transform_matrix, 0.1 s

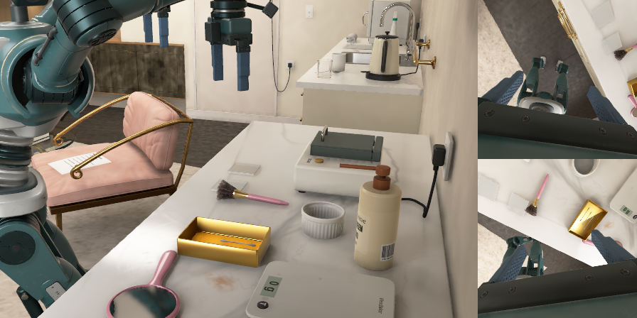R 367 -418 1218, 2 -1 -100, -4 -100 1, 110. L 352 -15 1255, 0 0 -100, 0 -100 0, 110. Camera -92 -1333 1410, 44 84 -33, 89 -46 0
right matrix: 0.999 -0.041 0.016 0.367 -0.041 -0.999 -0.007 -0.418 0.016 0.006 -1.000 1.218; gripper: 0.110
left matrix: 1.000 0.001 0.001 0.352 0.001 -1.000 -0.001 -0.015 0.001 0.001 -1.000 1.255; gripper: 0.110

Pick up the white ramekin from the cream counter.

right matrix: 0.994 -0.103 0.047 0.385 -0.102 -0.995 -0.023 -0.434 0.049 0.018 -0.999 1.199
left matrix: 1.000 0.001 0.000 0.352 0.001 -1.000 -0.001 -0.015 0.000 0.001 -1.000 1.255
